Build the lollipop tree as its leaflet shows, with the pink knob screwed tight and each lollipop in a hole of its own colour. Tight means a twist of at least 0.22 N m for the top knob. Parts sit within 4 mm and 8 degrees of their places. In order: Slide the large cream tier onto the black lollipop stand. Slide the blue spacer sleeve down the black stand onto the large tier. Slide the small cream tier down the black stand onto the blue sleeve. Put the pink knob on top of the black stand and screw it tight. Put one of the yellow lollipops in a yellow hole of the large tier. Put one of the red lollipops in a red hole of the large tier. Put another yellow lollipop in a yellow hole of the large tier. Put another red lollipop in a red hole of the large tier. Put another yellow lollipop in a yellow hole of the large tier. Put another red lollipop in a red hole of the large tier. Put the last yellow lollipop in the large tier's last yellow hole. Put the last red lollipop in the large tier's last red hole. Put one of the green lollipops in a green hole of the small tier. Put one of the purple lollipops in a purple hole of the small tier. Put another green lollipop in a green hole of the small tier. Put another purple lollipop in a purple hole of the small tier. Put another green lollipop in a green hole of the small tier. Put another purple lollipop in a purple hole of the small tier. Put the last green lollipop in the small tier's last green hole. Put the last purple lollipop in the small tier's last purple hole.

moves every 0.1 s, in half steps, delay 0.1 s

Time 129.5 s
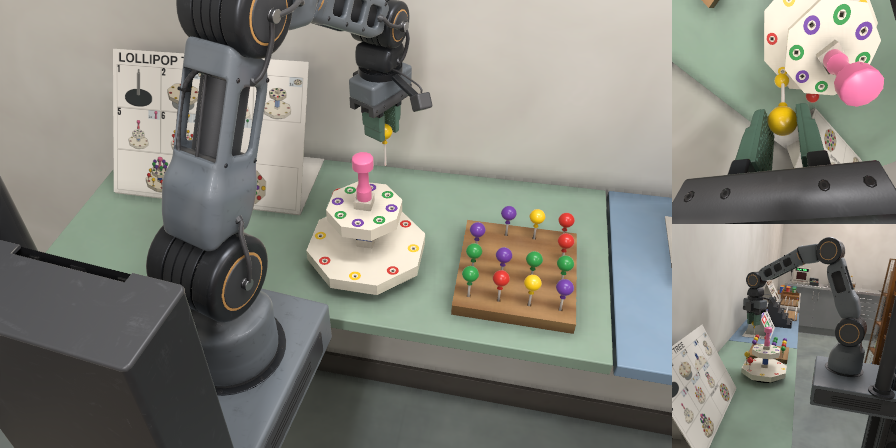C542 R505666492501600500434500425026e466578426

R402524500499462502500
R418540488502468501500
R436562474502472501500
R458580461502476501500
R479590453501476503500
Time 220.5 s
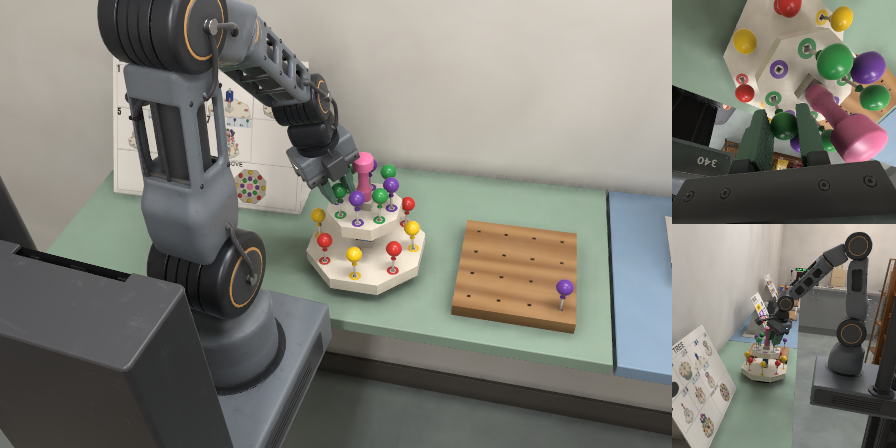C542 R489679470522597513583474550026e454572407

hold
R500500500500500500515
R500500500500500500509
hold
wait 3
R500496500
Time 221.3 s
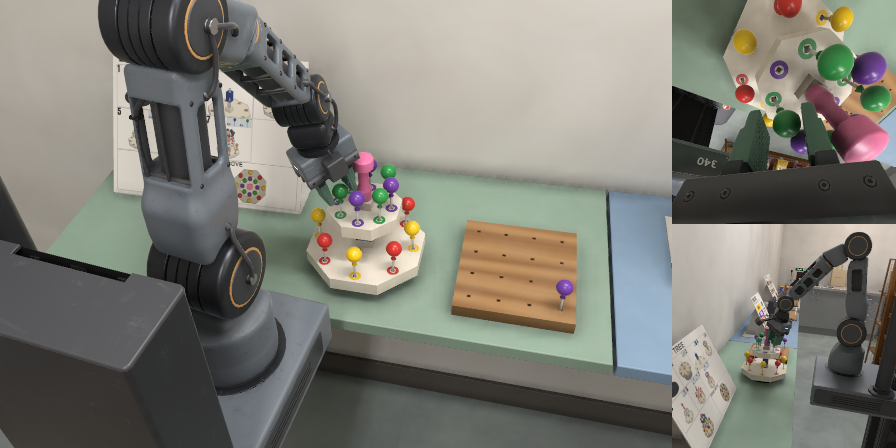C542 R489679470522597513583474550035e454572407

R497482498
R491464495
R485438491
R484422488500500500504
R501436487499506502500
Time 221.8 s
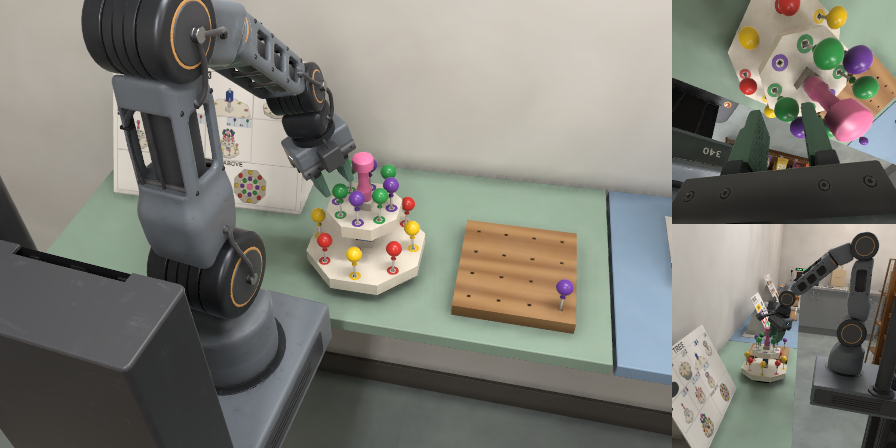C542 R487672469522597513583474550035e451571400

R528464484500512504500
R566490479499526506500
R595502473499540506500
R615512468498554508500
R620516467498562508500
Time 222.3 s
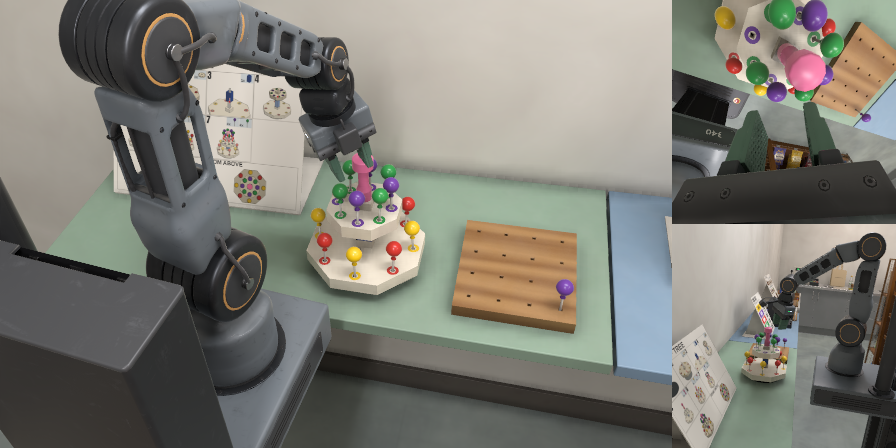C542 R498663464520597509591478534039e449571397

R621522465497566505500
R619528464496570502500
R617536465495574501500
R614540465494576499500
R611546466493578496500
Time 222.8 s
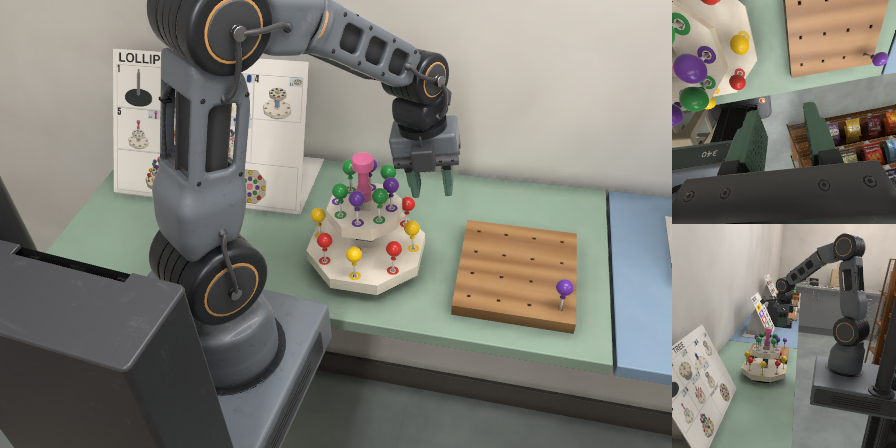C542 R530669455516599496596484476039e466574412

R608552467491578495500
R606560468491576492500
R605564469490570489500
R605568469491564488500
R601568472493556489500
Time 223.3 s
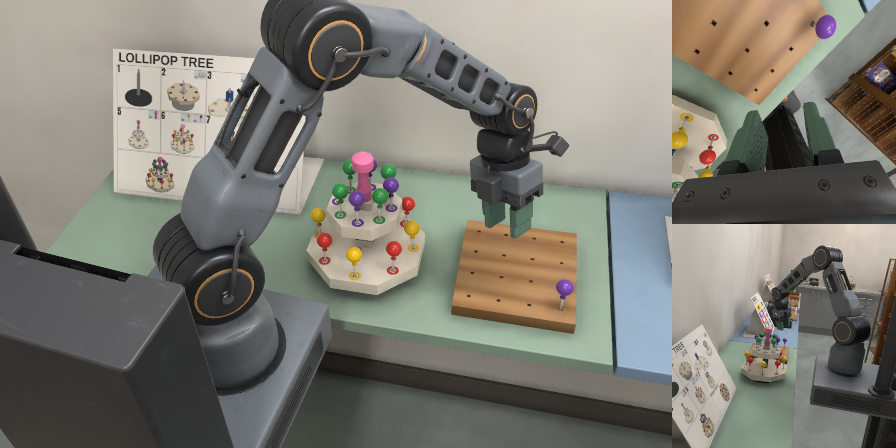C542 R558683446511597479558477422039e492587422

R583562475494544490500
R559554479495530492500
R536552482497516493500
R522554483
R512550484
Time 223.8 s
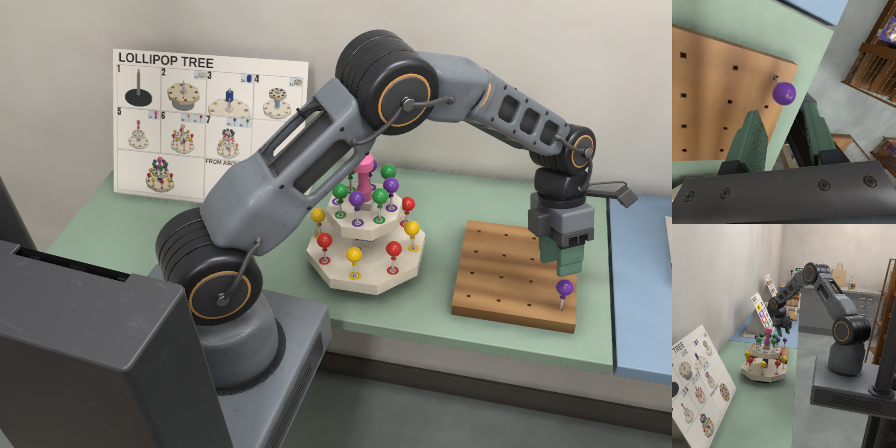C542 R577699440508595471526470408039e509604425

R506540490
R503522495
R501508498
hold
hold
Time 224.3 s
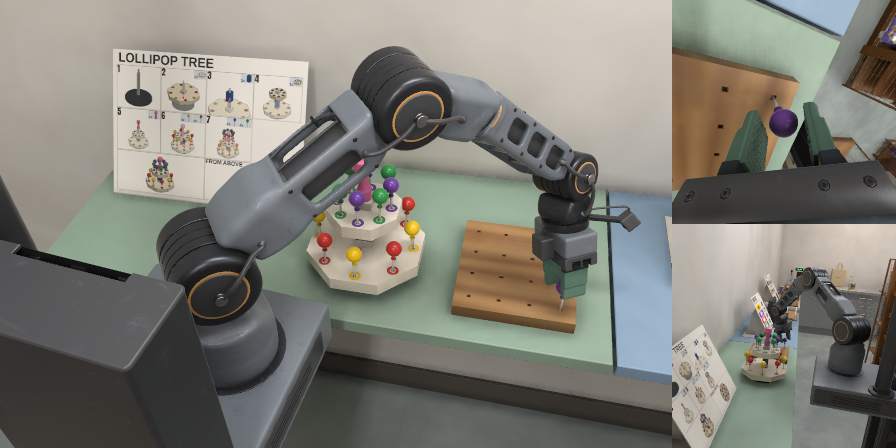C542 R579707437509595471526470408039e512608425

R500500500500500500482
hold
hold
hold
hold
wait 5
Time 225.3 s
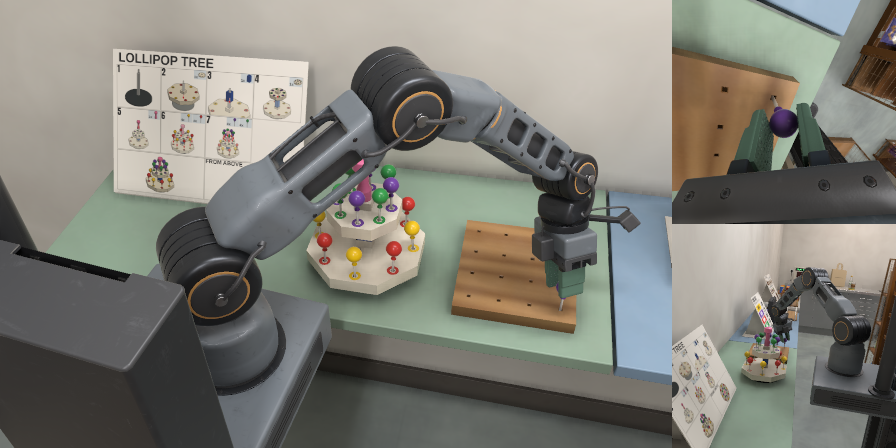C542 R579707437509595471526470408026e512608425

R500496500
R499482502500500500494
R497464501
R487444502500498500500
R473430502502496501500
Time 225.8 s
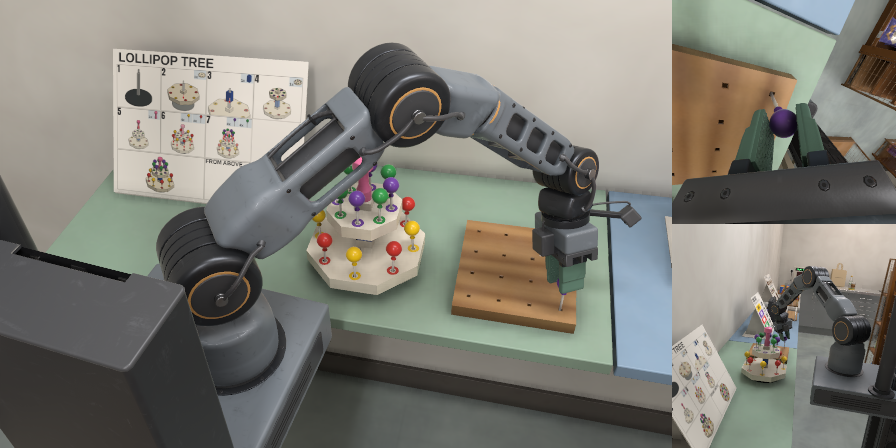C542 R579704437509595471526470408026e511606425

R442428503501490503500
R414432504501484503500
R399436505502480504500
R396436503502476504500
R394436502502474504500
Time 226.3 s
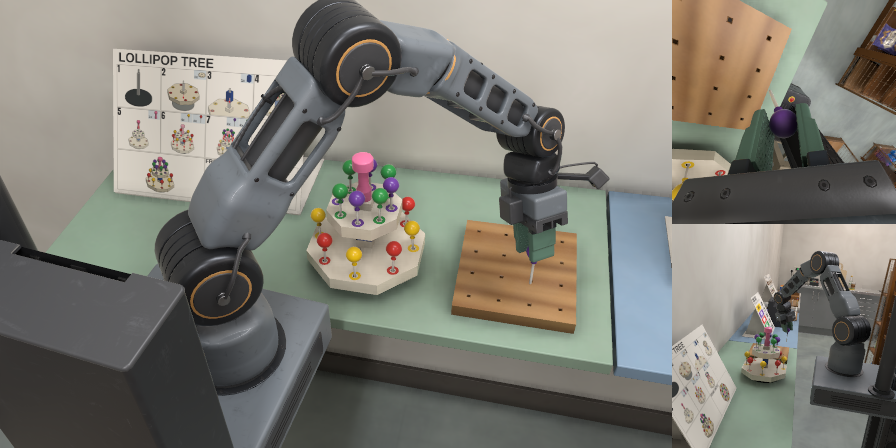C542 R562686438511596474537471411026e495588421

R394434502502474504500
R394434502501472505500
R396434503501470505500
R395434505502468504500
R393434504501468503500
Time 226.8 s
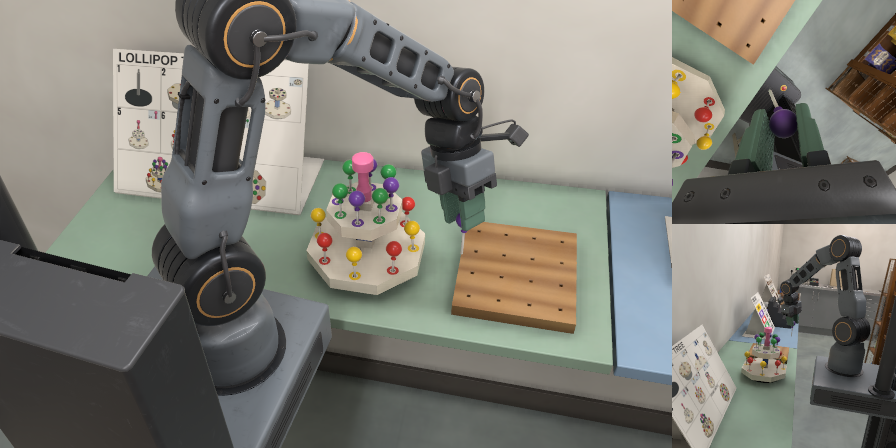C542 R534668439515597479558474423026e467574410

R394436509501464503500
R395442519501460503500
R402452532501458503500
R410464549502460501500
R422480572500464500500
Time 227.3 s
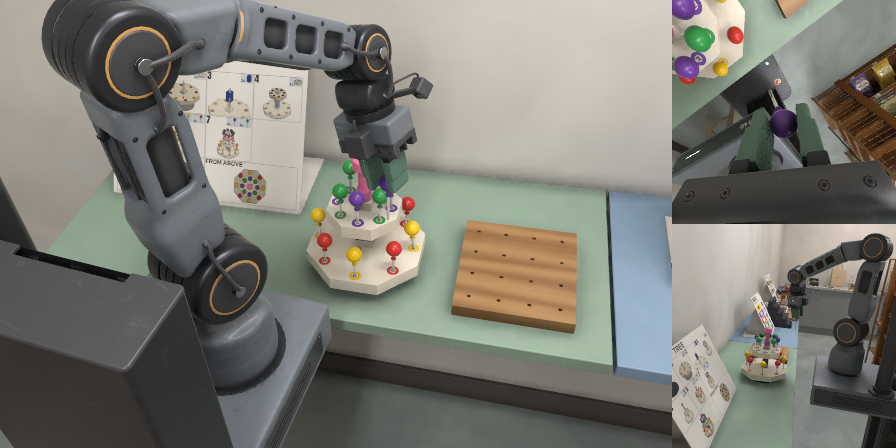C542 R507653442521597486581475447026e443572392

R430496593500468500500
R446514610500472500500
R462526615500476500500
R476534602500482500500
R486540582502486501500
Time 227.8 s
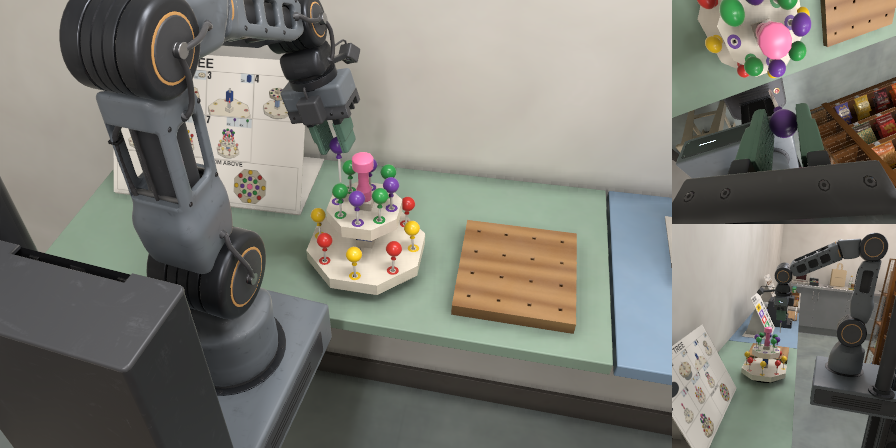C542 R490653466525597492592474471026e450571398

R495556548502492501500
R499572521
R500568507
R499548502
R500524500
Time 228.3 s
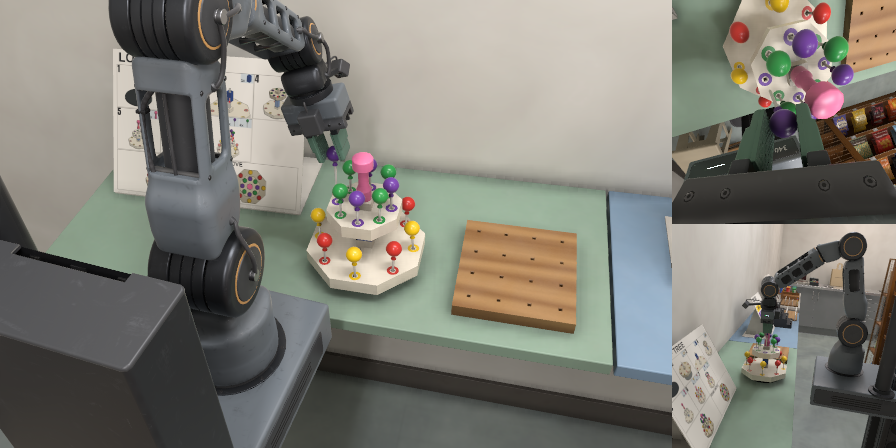C542 R488668478525597493594474477026e455573413

hold
hold
R500500500
R500502500
R499508502501500498500
R498516503499500497500
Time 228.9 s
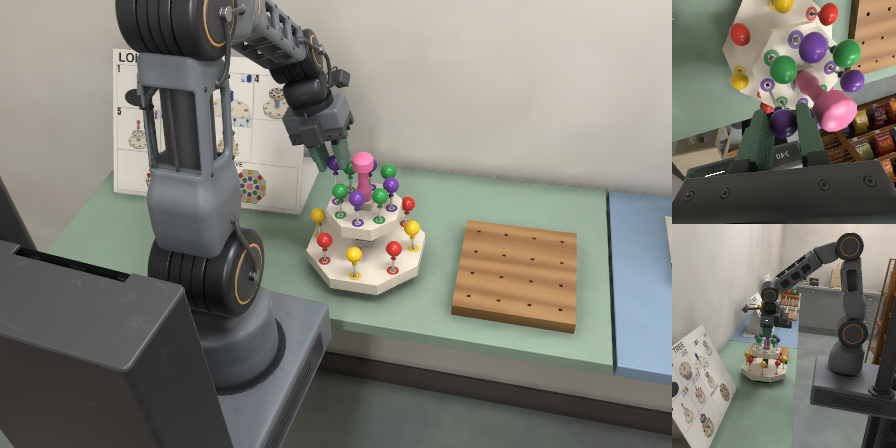C542 R488671478525597494594474477026e455573415

R499522502499500497500
R502528501
R500530500
R500528500
R500518500
